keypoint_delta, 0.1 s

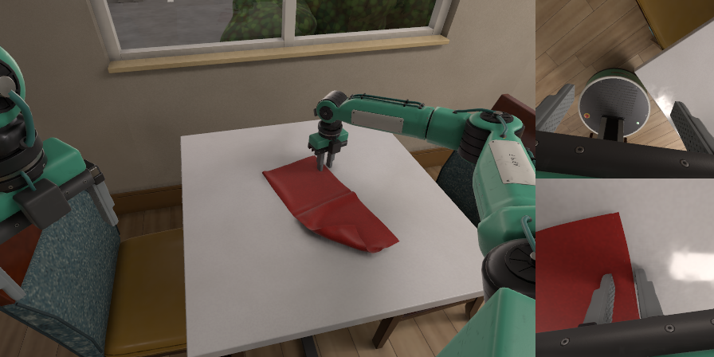R 181 654 788, 1 100 0, 90 -1 44, 24. L -239 316 227, 0 100 0, 54 0 84, 110. Camera 1428, 0 67 74, 100 0 0

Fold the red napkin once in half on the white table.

R500503500498501497506500501 L500500501
